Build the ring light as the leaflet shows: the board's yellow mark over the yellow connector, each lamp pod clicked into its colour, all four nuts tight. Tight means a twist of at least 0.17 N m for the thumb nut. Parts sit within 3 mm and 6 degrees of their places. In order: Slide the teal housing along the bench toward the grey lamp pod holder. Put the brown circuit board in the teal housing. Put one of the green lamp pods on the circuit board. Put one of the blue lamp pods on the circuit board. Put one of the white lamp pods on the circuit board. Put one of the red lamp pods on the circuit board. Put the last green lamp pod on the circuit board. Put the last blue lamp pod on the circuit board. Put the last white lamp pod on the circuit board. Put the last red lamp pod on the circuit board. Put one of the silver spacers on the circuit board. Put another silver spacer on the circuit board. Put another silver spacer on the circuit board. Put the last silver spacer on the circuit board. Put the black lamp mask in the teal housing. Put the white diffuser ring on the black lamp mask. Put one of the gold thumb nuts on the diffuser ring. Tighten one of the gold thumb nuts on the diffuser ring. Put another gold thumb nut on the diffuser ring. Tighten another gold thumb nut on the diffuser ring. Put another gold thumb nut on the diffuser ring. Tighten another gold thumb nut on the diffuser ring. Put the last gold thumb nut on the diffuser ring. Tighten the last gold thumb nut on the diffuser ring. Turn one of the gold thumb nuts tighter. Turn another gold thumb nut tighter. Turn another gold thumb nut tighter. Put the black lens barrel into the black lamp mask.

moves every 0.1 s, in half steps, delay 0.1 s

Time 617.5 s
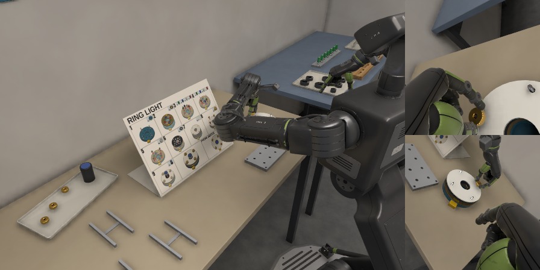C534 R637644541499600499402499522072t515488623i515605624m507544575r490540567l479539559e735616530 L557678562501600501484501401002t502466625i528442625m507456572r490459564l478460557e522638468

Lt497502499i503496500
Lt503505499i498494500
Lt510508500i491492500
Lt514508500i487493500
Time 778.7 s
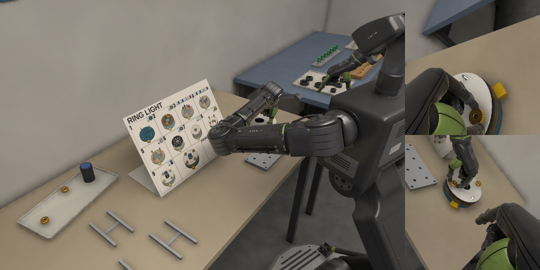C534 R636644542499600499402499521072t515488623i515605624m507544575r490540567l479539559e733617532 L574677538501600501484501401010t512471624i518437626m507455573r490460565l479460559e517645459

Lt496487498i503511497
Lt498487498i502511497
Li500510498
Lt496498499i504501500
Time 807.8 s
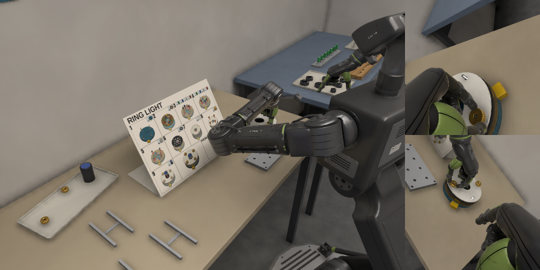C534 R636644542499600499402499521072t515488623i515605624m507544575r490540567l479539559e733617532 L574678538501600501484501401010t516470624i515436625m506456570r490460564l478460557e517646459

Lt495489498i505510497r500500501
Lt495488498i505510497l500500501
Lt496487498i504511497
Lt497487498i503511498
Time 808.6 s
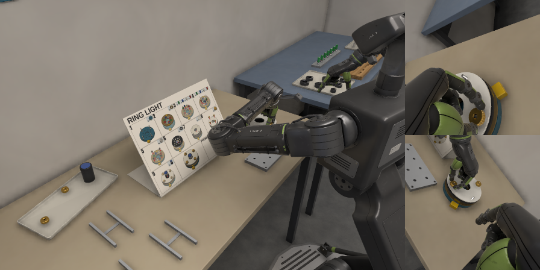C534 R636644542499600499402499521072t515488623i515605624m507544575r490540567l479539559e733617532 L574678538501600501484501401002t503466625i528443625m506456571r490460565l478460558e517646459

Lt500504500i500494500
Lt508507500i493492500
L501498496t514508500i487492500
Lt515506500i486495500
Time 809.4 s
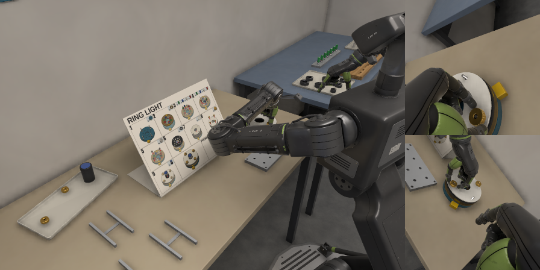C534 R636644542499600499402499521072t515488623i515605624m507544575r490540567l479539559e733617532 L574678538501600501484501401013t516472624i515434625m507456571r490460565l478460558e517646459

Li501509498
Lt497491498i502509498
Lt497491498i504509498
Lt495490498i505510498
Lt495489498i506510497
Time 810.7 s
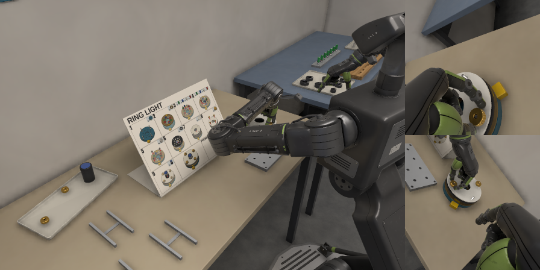C534 R636644543499600499402499521072t515488623i515605624m507544575r490540567l479539559e733617532 L573678538500600501485501401003t500466624i530440625m507456571r490460565l478460558e517646459

Lt512508500i489492500
Lt516507500i485494500
Lt513503500i489498500
Lt507497499i495504499
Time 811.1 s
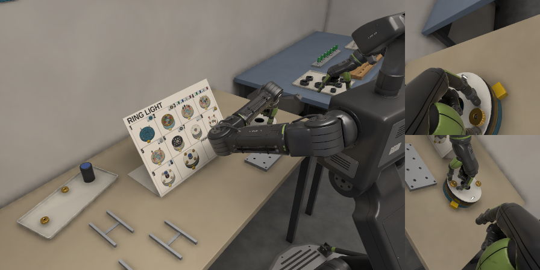C534 R636644542499600499402499521072t515488623i515605624m507544575r490540567l479539559e733617532 L574678538501600501484501401015t510473624i521432625m507456571r490460565l478460558e517646459

Lt502491499i499509499
Lt501488498i501511498
Lt498491499
Lt497492498i502509498
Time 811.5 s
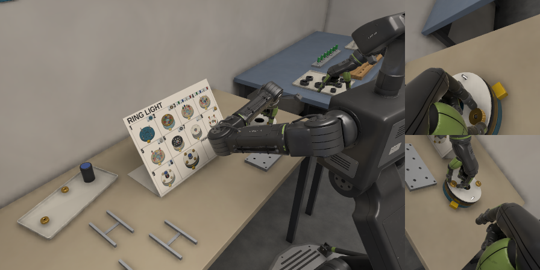C534 R636644542499600499402499521072t515488623i515605624m507544575r490540567l479539559e733617532 L574678538501600501484501401010t516470624i515436625m507456571r490460565l478460558e517646459

Lt496491498i503509498
Lt495491498i504510498
Lt495489498i505510497
Lt495488498i505511497
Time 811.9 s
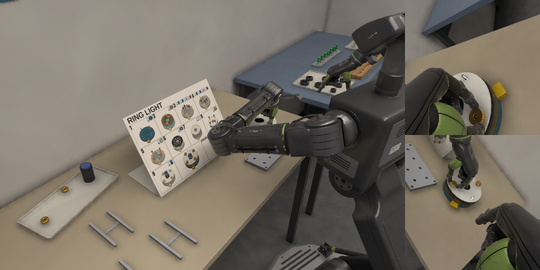C534 R636644542499600499402499521072t515488623i515605624m507544575r490540567l479539559e733617532 L574678538501600501484501401009t512470624i519437625m507456571r490460565l478460558e517646459

Lt496487498i504511497
Lt498487498i503511497
Lt499487499i501510498
Lt495497499i503501500
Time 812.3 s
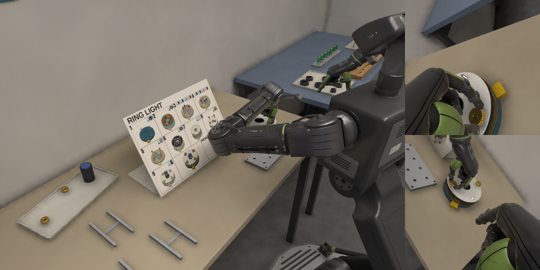C534 R636644542499600499402499521072t515488623i515605624m507544575r490540567l479539559e733617532 L574678538500600501485501401004t505467625i527441624m507456571r490460565l478460558e517646459

Lt494500499i504498500
Lt495501499i504496500
Lt501504500i499494500
Lt509507500i492492500
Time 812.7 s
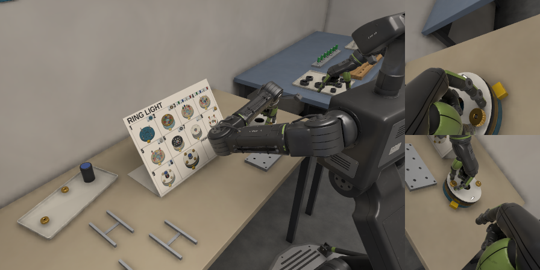C534 R636644543499600499402499521072t515488623i515605624m507544575r490540567l479539559e733617532 L573678538500600501485501401005t499467624i531439624m507456571r490460565l478460558e517646459

Lt515508500i486493500
L499498497t515505500i487495500
Lt509499500i492501500
Lt504493499i498507499
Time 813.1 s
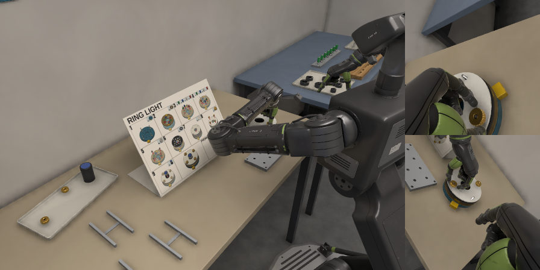C534 R636644542499600499402499521072t515488623i515605624m507544575r490540567l479539559e733617532 L573678538501600501484501401016t515474624i516431625m507456571r490460565l478460558e517646459

Lt501489498i501512498
Lt498490498i501511498
hold
Lt497491498i503509498
Lt496491498i504509498
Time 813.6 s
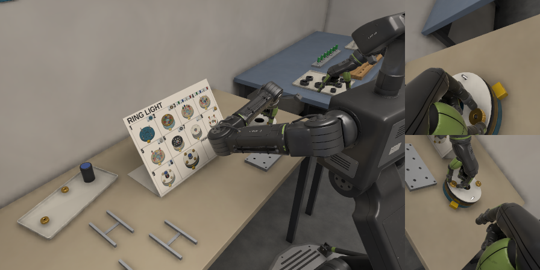C534 R636644542499600499402499521072t515488623i515605624m507544575r490540567l479539559e733617532 L574678538501600501484501401010t515470624i515436625m507456571r490460565l478460558e517646459

Lt495490498i505510498
Lt494488498i505510497
Lt495487498i505511497
Lt496486498i503511497
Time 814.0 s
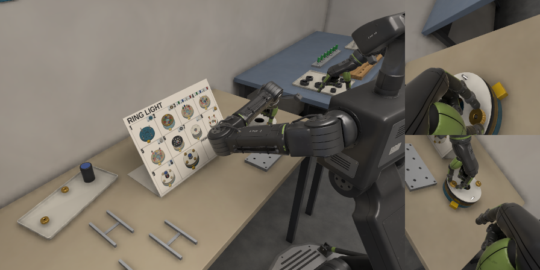C534 R636644542499600499402499521072t515488623i515605624m507544575r490540567l479539559e733617532 L574678538501600501485501401009t511470625i521437625m507456571r490460565l478460558e517646459

Li502511498
Lt495495499i503503500
Lt493498499i504499500
Lt493499499i504496500
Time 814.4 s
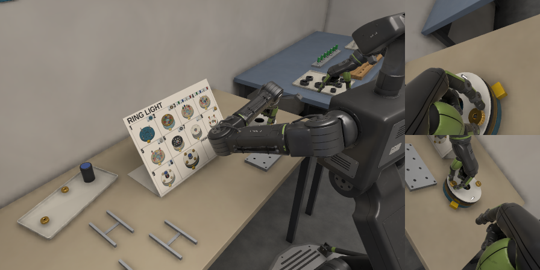C534 R636644542499600499402499521072t515488623i515605624m507544575r490540567l479539559e733617532 L574678538501600501485501401004t505468625i528443625m507456571r490460565l478460558e517646459

Lt498502499i501495500
Lt506506500i495492500
Lt513508500i488492500
Lt515507500i485494500
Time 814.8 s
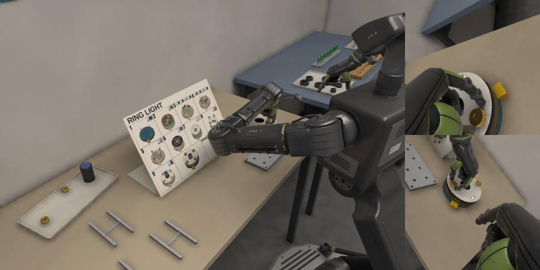C534 R636645543499600499402499521072t515488623i515605624m507544575r490540567l479539559e733617532 L573678538501600501484501401008t501469624i529437625m507456571r490460565l478460558e517646459

Lt511502500i490499500
Lt506495499i496505499
Lt502490499i500510499
Lt501489498i501511498
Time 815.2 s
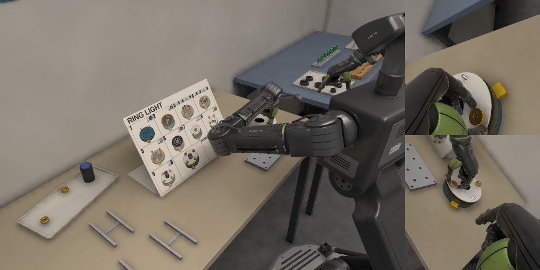C534 R636644542499600499402499521072t515488623i515605624m507544575r490540567l479539559e733617532 L574678538501600501484501401014t516473624i515433625m507456571r490460565l478460558e517646459

Lt498491498i501509498
Lt497491498i502509498
Lt496491498i503509498
Lt496490498i505509498
Lt495489498i506510497
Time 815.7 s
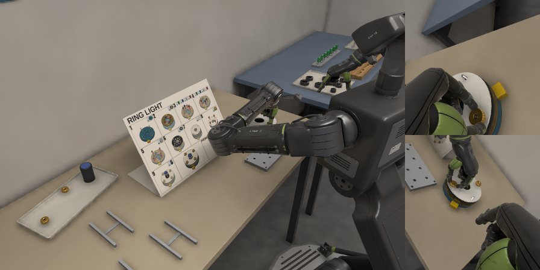C534 R636644542499600499402499521072t515488623i515605624m507544575r490540567l479539559e733617532 L574678538501600501484501401010t515470624i516436625m507456571r490460565l478460558e517646459

Lt494488498i505511497
Lt494487498i504511497
Lt494486498i502510498
L496500499i501509498
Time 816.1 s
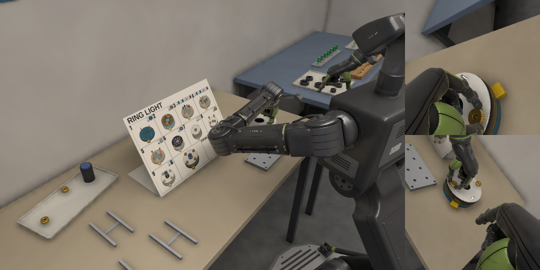C534 R636644542499600499402499521072t515488623i515605624m507544575r490540567l479539559e733617532 L574678538501600501484501401006t511469625i525440624m507456571r490460565l478460558e517646459

Lt491496499i504498501
Lt489499498i505495501
Lt492500498i504494501
L498498499t502505499i498493500
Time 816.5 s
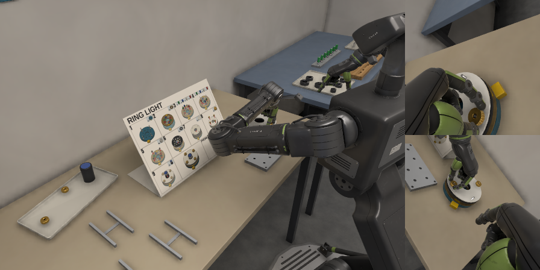C534 R636644542499600499402499521072t515488623i515605624m507544575r490540567l479539559e733617532 L574678538500600501485501401003t501467625i530442625m507456571r490460565l478460558e517646459

Lt510508500i490492500
Lt515507500i485493500
Lt513503500i488497500
Lt508498499i494503499
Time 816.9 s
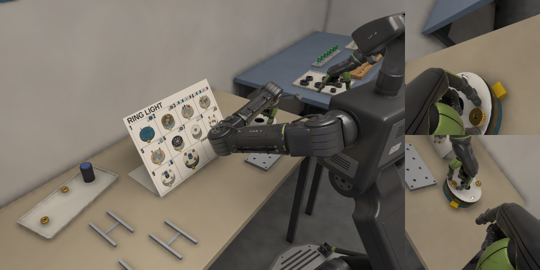C534 R636644542499600499402499521072t515488623i515605624m507544575r490540567l479539559e733617532 L573678538501600501484501401014t509473624i521433625m507456571r490460565l478460558e517646459

Lt503492499i499508499
Lt501489498i501511498
Lt498491498i501510498
hold
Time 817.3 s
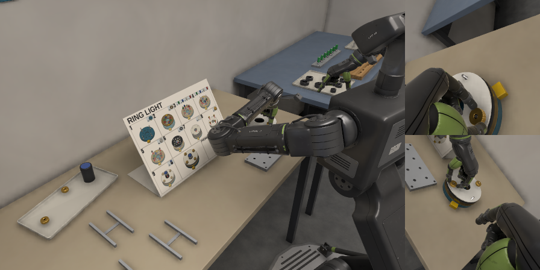C534 R636644543499600499402499521072t515488623i515605624m507544575r490540567l479539559e733617532 L573678538501600501484501401010t515470624i515436625m507456571r490460565l478460558e517646459

Lt497491498i503509498
Lt496491499i504509498
Lt495490498i505510497
Lt494488498i505511497
Lt494487498i505512497
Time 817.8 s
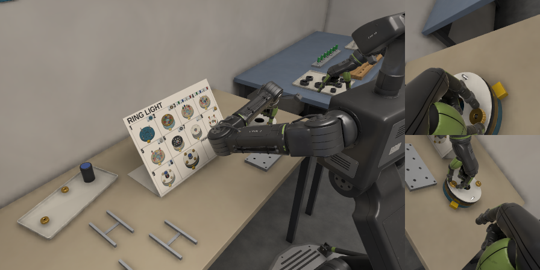C534 R636644542499600499402499521072t515488623i515605624m507544575r490540567l479539559e733617532 L573678538501600501485501401009t512470625i520436625m507456571r490460565l478460558e517646459

Lt495487498
Lt497487498i501510498
Lt493496499i503501501
Lt491498499i505498501
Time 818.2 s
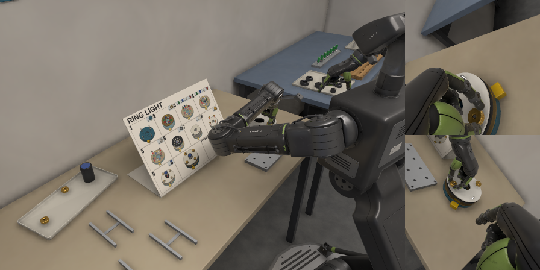C534 R636644542498600499402499521072t515488623i515605624m507544575r490540567l479539559e733617532 L574678537501600501484501401004t507468626i527443624m507456571r490460565l478460558e517646459

Lt492499498i505496500
L497498501t499502499i501494500
Lt507507500i493492500
Lt514508500i487492500
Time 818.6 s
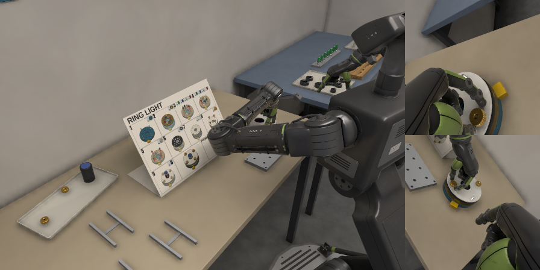C534 R636645543499600499402499521072t515488623i515605624m507544575r490540567l479539559e733617532 L573678538501600501484501401006t500468624i530438625m507456571r490460565l478460558e517646459

Lt515506500i486495500
Lt510501500i491500500
Lt505494499i497506499
Lt501489498i500511498
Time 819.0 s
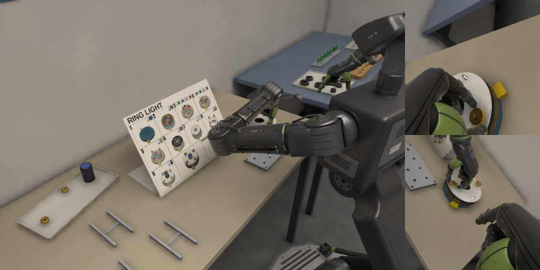C534 R636644542499600499402499521072t515488623i515605624m507544575r490540567l479539559e733617532 L573678538501600501484501401015t516474624i515432625m507456571r490460565l478460558e517646459

Lt498490498i501511498
hold
Li502509498
Lt497491498
Li503509497
L499498497t496490498i504509497
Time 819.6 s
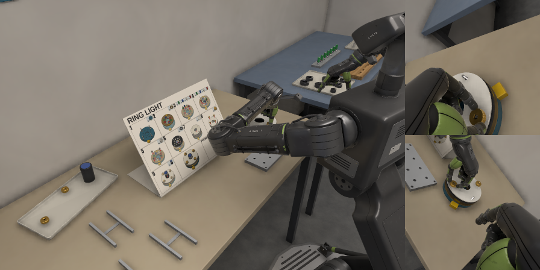C534 R636644542499600499402499521072t515488623i515605624m507544575r490540567l479539559e733617532 L574678538501600501484501401010t515471624i516436625m507456571r490460565l478460558e517646459

Lt495489498i504509497
Li503510498
Lt495489498i502510498
Lt494498499i503501500
